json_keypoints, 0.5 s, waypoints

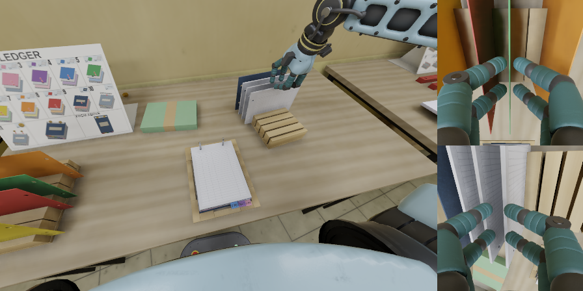R 541 -302 171, 31 5 -95, -94 -15 -32, 12, tips 18 -27 131, 19 1 127, -19 2 127, -19 -27 131. L 329 483 154, 0 0 -100, 100 4 0, 6, tips 18 11 131, 19 -11 131, -19 -12 131, -19 12 131. Base. Camera 125 -12 447, 58 -11 -80, -18 -98 0
{"right": {"points": [503.5, -308.6, 284.6, 556.2, -299.8, 176.0, 526.1, -304.7, 165.7], "thumb": [18.1, -27.0, 131.3], "index": [18.6, 1.3, 127.0], "middle": [-18.6, 1.5, 126.6], "ring": [-18.6, -26.9, 131.2]}, "left": {"points": [329.3, 482.9, 274.2, 342.0, 483.2, 154.1, 315.6, 482.2, 154.2], "thumb": [18.3, 11.3, 131.1], "index": [18.6, -11.4, 131.1], "middle": [-18.6, -11.6, 130.9], "ring": [-18.6, 11.7, 130.8]}, "base": [0.0, 0.0, 0.000]}

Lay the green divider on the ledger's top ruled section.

{"right": {"points": [503.5, -308.6, 284.6, 556.2, -299.8, 175.9, 526.2, -304.7, 165.7], "thumb": [18.1, -26.9, 131.3], "middle": [-18.6, 1.1, 126.2], "ring": [-18.6, -26.2, 131.6]}, "left": {"points": [330.1, 482.6, 270.4, 338.9, 482.7, 150.3, 318.9, 481.7, 150.5], "thumb": [18.3, 6.3, 131.1], "index": [18.6, -6.4, 131.1], "middle": [-18.6, -6.6, 130.9], "ring": [-18.6, 7.7, 130.8]}, "base": [-0.1, 0.0, 0.000]}
